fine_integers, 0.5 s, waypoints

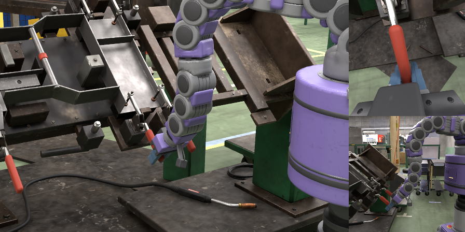R 609 -30 652, 62 -28 -73, -40 -91 0, 21. Camera -282 1381 1314, 48 -82 -30, -86 -51 2
60938,-2988,65211,27318,-5771,10706,2132

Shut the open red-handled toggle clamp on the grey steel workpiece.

61188,-3237,65111,27384,-5857,10649,8192
